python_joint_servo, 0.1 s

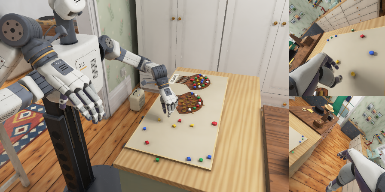R joints 121 83 -70 113 -85 103 -149, 400 -400 442, 0 0 -100, 100 0 0, 96, tips 15 -12 123, 21 106 124, 4 106 125, -13 107 122, -28 104 102. L joints 27 51 -38 126 51 -69 13, 456 164 61, 0 0 -100, -76 65 0, 11, tips 14 -28 124, 15 -65 125, 6 -43 73, -10 -40 64, -22 -40 57. Torso joints 723. Base. Camera 738 -768 759, -34 78 -52, 92 38 -4
right.servo_j([2.107, 1.442, -1.217, 1.981, -1.485, 1.802, -2.594])
right.gripper.move(0.096)
right.move_thumb(0.015, -0.012, 0.123)
right.move_index(0.021, 0.106, 0.124)
right.move_middle(0.004, 0.106, 0.125)
right.move_ring(-0.013, 0.107, 0.122)
right.move_little(-0.028, 0.104, 0.102)
left.servo_j([0.473, 0.889, -0.671, 2.191, 0.886, -1.210, 0.222])
left.gripper.move(0.011)
left.move_thumb(0.014, -0.028, 0.124)
left.move_index(0.015, -0.065, 0.125)
left.move_middle(0.006, -0.043, 0.073)
left.move_ring(-0.010, -0.040, 0.064)
left.move_little(-0.022, -0.040, 0.057)
torso.move(0.723)
base.move(0.000, 0.000, 0.000)

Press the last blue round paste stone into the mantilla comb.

left.servo_j([0.479, 0.802, -0.753, 2.287, 0.803, -1.284, 0.264])
left.move_thumb(0.015, -0.028, 0.124)
left.move_middle(0.006, -0.044, 0.074)
left.move_ring(-0.010, -0.040, 0.066)
left.move_little(-0.021, -0.040, 0.059)
